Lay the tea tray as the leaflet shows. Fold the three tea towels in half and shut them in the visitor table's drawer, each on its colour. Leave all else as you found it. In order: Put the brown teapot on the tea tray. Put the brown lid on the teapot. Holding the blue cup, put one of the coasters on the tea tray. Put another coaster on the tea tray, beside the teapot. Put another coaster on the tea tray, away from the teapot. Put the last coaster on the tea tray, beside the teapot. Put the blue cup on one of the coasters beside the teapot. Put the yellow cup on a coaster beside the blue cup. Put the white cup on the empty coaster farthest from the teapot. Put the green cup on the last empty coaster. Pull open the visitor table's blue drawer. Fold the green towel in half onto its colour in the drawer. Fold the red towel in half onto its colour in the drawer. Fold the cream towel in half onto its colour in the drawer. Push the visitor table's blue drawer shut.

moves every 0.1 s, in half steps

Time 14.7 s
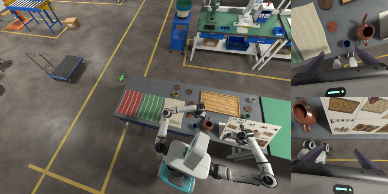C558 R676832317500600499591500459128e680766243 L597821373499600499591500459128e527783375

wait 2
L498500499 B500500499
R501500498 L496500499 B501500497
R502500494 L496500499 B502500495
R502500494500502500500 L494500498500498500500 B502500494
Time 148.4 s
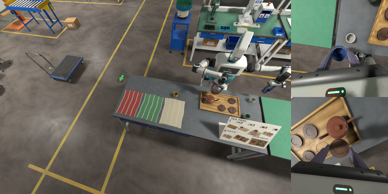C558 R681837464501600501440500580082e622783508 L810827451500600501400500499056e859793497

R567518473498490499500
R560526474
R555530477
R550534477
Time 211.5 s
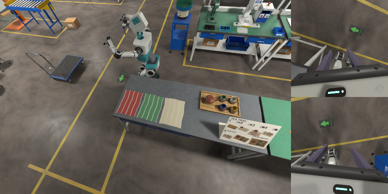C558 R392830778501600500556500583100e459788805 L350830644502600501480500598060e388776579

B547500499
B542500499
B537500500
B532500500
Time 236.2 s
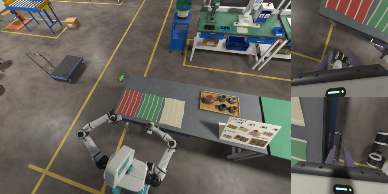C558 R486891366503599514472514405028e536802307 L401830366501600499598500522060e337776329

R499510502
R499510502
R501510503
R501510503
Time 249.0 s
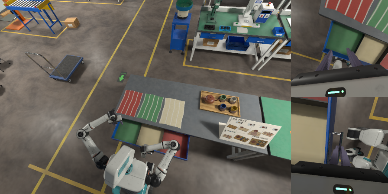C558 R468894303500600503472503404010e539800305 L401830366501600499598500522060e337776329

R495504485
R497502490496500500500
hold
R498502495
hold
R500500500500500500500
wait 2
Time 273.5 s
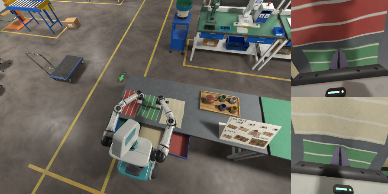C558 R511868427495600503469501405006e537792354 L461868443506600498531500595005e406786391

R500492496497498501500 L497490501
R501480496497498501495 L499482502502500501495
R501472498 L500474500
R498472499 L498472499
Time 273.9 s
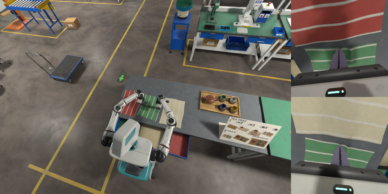C558 R511864426494600501470499405004e537790354 L461865443505600499531500595002e406784391

R499474497 L498474499
R501474498 L501472498
R501474498 L501472496
R501476498 L501474496
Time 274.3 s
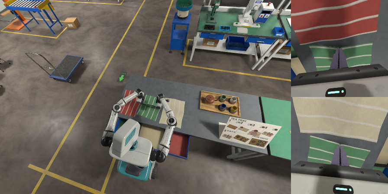C558 R511858426494600501470499405003e537787354 L460858442505600499531500595002e405781390

R499478497 L499478497
R498484499 L499484497
R500490500 L500490500
R500496500
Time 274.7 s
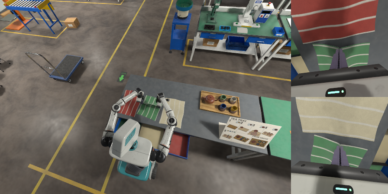C558 R511855425494600501470499405003e537785353 L460855442505600499531500595002e405779390

hold
hold
R498494499 L500496500
R498488499 L500488500
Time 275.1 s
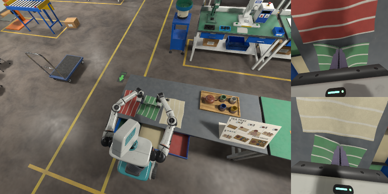C558 R511854425494600501470499405003e537784353 L460854442505600498531500595002e405778390

R498476499 L501478498
R501468498 L501470496
R501464498 L499464497
R501462496 L499460497
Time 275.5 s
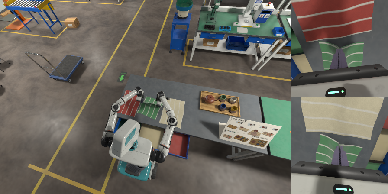C558 R511846425494600501470499405003e537781353 L460847441505600499531500595002e404775389

R500460496 L497456497
R500458494 L496456494
R501458492 L495456491498498499500
R500458489 L494456489
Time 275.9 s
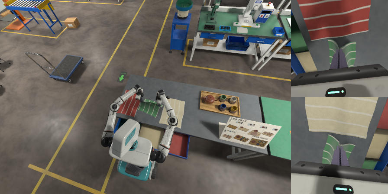C558 R511837423494600501470499405003e538777352 L460837440506600498531500595002e403771388

R499458487 L494456487
R497458486 L495458485
R497458486498498499500 L493460484
R497460486 L493462484
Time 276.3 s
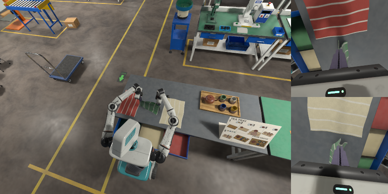C558 R510828420494600501471499404003e539772350 L459827437506600498531500595002e401765387

R496464488 L494464487
R498468488 L496468488499498502500
R499478491 L498478488
R499488493 L499488491e497486492
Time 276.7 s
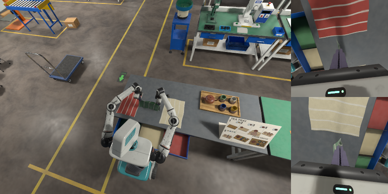C558 R510822418494600501471499404003e539769349 L458821434505600498530500595002e399762386

hold
R500498500
R500500500
L500500500
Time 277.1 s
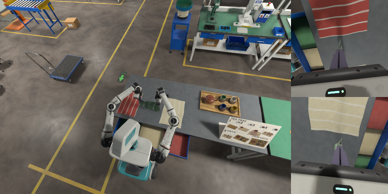C558 R510821418494600500471499404003e539768349 L458821434505600498530501595002e399761385

hold
hold
hold
hold
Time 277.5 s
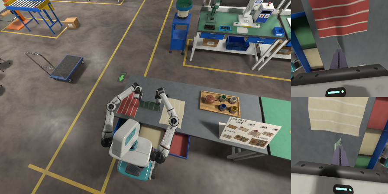C558 R510821418494600500471499404003e539768349 L458821434505600498530501595002e399761385

hold
B499500500
B491500500
B476500500
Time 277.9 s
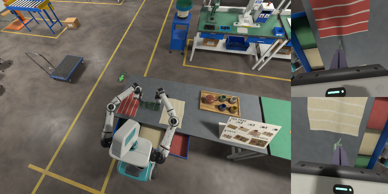C558 R509822416494600500471498404003e539768347 L457821432505600497530501595002e399761384

B461500499
R498494495503500499500 B452500499
B451500499
B459500499
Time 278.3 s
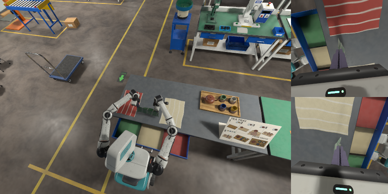C558 R504821395495600501470499404003e534768328 L452821411505600498530500595002e394761365

B474500499
B490500502
B498500511
B498500527
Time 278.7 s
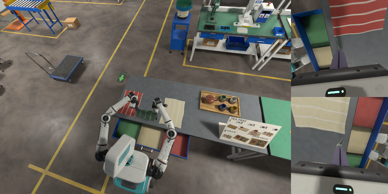C558 R500821392494600501473499404003e531768322 L448821407505600498528501596002e391760358

L496500499 B494500544
R496498499 L494498498 B490500556
R496498500501498498500 L496498500 B488499562
B489499561
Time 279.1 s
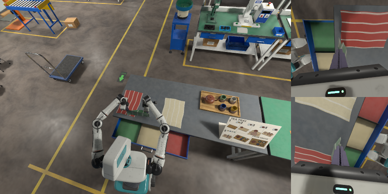C558 R474821397495600500491499400003e519768333 L420821402506600499511500599002e374760345

B490499553
B493500540
B496500524
R504502501
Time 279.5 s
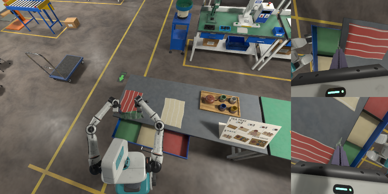C558 R459821397495600499501499400003e508768340 L405821397506600500500500600002e363760333

R506502500 L504502501
hold
R500500500500502500500 L500500500
hold
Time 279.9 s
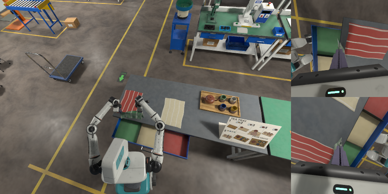C558 R460821397495600499500499400003e509768340 L406821397506600499500501600002e364761334

R500500500
hold
hold
R500500500
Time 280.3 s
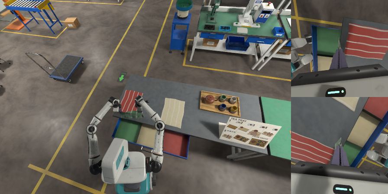C558 R460821397495600499500499400003e509768340 L406821397506600499500501600002e364761334

hold
hold
hold
hold
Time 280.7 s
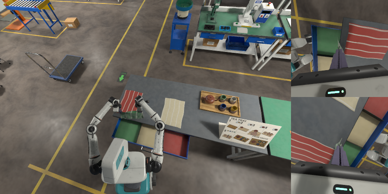C558 R460821397495600499500499400003e509768340 L406821397506600499500500600002e364761334

hold
hold
hold
hold
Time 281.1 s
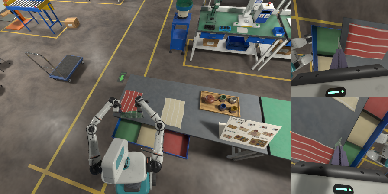C558 R460821397495600499500499400003e509768340 L406821397506600499500501600002e364761334

hold
hold
hold
hold
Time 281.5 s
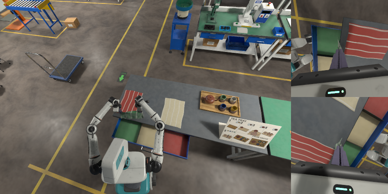C558 R460821397495600499500499400003e509768340 L406821397506600499500501600002e364761334

hold
hold
hold
hold
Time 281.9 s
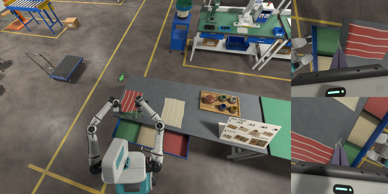C558 R460821397495600499500499400003e509768340 L406821397506600499500501600002e364761334

hold
hold
hold
hold
R494500493500504500500 L492500499500504500500
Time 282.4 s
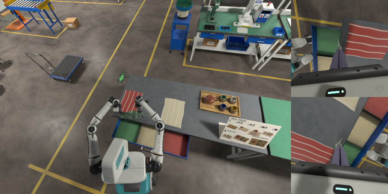C558 R460821397495600499500499400003e509768340 L406821397506600499500501600002e364761334

R487498484500506500500 L484500496500508500500
R477498471500512500500 L473500493500514500500
R467500463500516500500 L462502491500520500500
R461500457500520500500 L456504491500524500500
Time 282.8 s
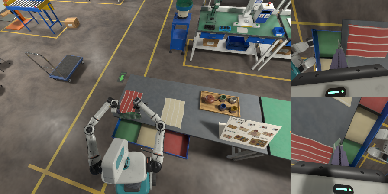C558 R455821392495600500491500400003e510767339 L400821396506600499511500599002e358760332

R458500453500522500500 L455506493500524500500
R460502456500520500500 L462514493500520500500
R464508462500518500500 L472524495499514502500
R475520471500514500500 L483536500499508502500
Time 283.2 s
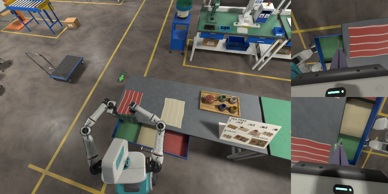C558 R446822382495600502476501403003e510766339 L392824394506600498526500596002e351762331

R488534482500508500500 L493546501
R495548491 L499548504
R496554499 L500546506
R499552502500502500500 L500544506
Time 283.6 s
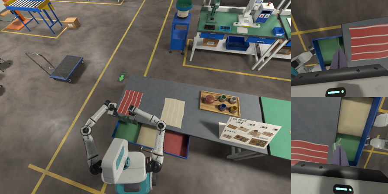C558 R443831380495600502473501404003e511769340 L392834395506600498527501596002e350766332

R503548503 L500544506
R504544506500500500500 L501540509
R505540509 L502536512
R506538513 L504532510
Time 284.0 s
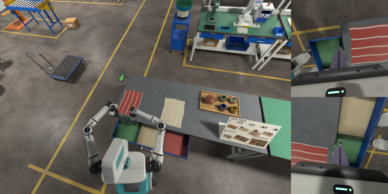C558 R444841381495600502472500404003e512774341 L392844397506600498527501596002e350771334

R506538513 L504532510502502501500
R501534513 L502530512e509510506
R499532513 L501526509e509508506
R501524507 L501518507e504508501
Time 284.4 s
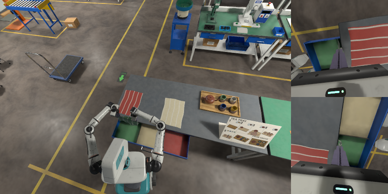C558 R445849384495600502472500404003e511778342 L393850399506600498528500596002e352774335

R501514503 L501512503500500500500e504504501
R502506501
L499500502
R500500500
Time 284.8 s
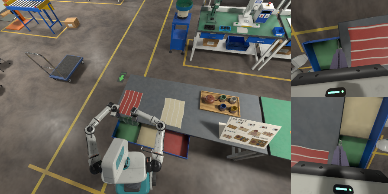C558 R445851384495600502472501404003e511779342 L393852400506600498528500596002e353775336

hold
hold
hold
hold
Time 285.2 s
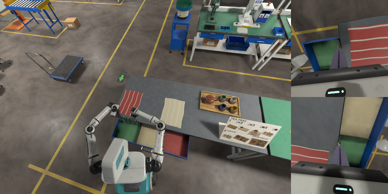C558 R445851385495600502472501404003e511779342 L393852400506600498528500596002e353775336

hold
hold
hold
hold
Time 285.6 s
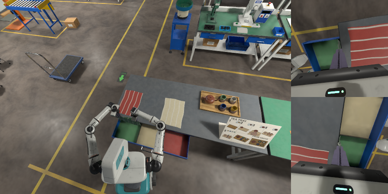C558 R445851385495600502472501404003e511779342 L393852400506600498528500596002e353775336

hold
hold
hold
hold
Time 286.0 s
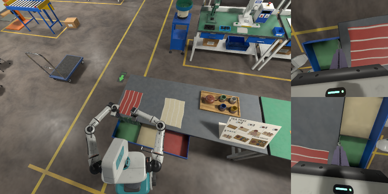C558 R445851385495600502472501404003e511779342 L393852400506600498528500596002e353775336

hold
hold
hold
hold
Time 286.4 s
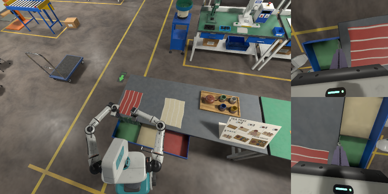C558 R445851385495600502472501404003e511779342 L393852400506600498528500596002e353775336

hold
hold
R500504500 L499504497
R499510497 L499508497
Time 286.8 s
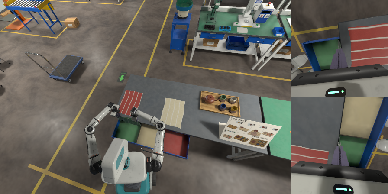C558 R445852384495600502472501404003e511780342 L393852399506600498528500596002e353775336

R498516495 L498514495
R499520493 L497520492
R497526486 L497524486
R493528480 L497524481
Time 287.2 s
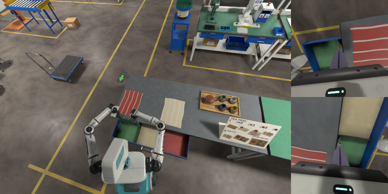C558 R444857382495600502472501404003e512781342 L392857397506600498528500596002e351776335

R492530477e504506500 L494526476
R493530475e504506500 L493528475
R495528474e507504499 L491530473
R496530473 L492530471
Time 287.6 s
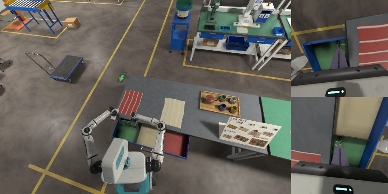C558 R442864376495600502472501404003e512783342 L390863391506600498528500596002e346777334

R494528472 L492528471
R492530471 L492530471
R491532473 L491532473
R491532473 L491530475
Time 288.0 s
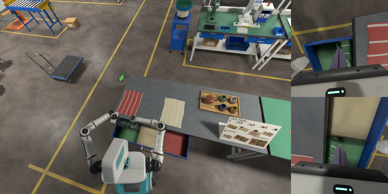C558 R441871370495600502472501404003e513785343 L389870385506600498528500596002e341778332

R491528473 L491528475
R492526471 L494528472
R493528469 L494530472
R495528470 L492530471
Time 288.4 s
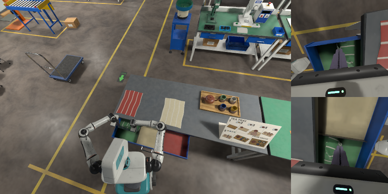C558 R439877364495600502472501404003e512788343 L387877379506600498528500596002e337780330

R495526474 L491528473
R494526476 L493524475
R496520483 L494518483
R497510490 L496510490
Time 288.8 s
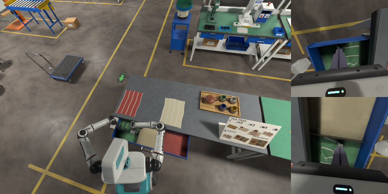C558 R438881359495600502472501404003e512790343 L386881374506600498528500596002e334781328

L500504496
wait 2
R500500500
L500500500
R500504496 L498504499
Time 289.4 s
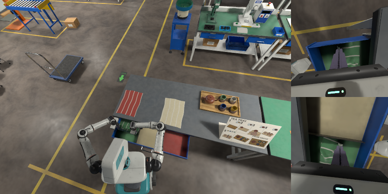C558 R438882359495600502472501404003e512791343 L386882374506600498528500596002e334782328

R499506493 L498506495
R496512488 L496512490
R497518481 L493516484
R496522479500502500500 L491520479
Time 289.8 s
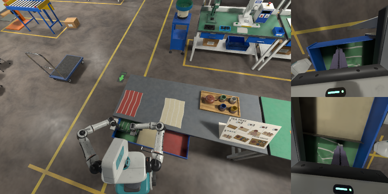C558 R437885356495600502472501404003e511792343 L385885371506600498528500596002e333782328

R496522479 L492522477500502500500
R494522476 L492522477
R493522474 L492520477
R495520474 L493518480e488516493
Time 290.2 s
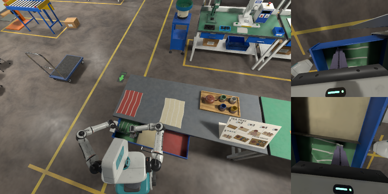C558 R435890350494600502471501404003e509795344 L383889366506600498529500596002e330784326

R494518476 L493516480e483516489
R494514478500502500500 L492514482500502500500e487510490
R494512478 L494512483
R494512478 L496512483
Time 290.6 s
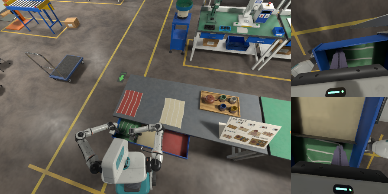C558 R434893345494600503471501404003e508797344 L382892362506600498530500595002e327787324

R493510480 L496512483
R495508481498502499500 L494510483
R497506481 L494508483500502500500
R498506484 L497506486
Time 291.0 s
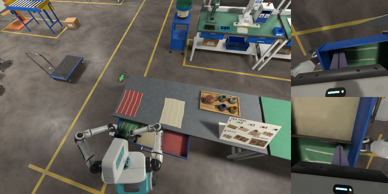C558 R433895341495600502470500405003e506798344 L381895358506600498531500595002e326787323

R496504488 L496506490e493512495
R497504490500502500500 L497504490e488516491
Re496496500 L498504495e492514493
L499502497e495510496
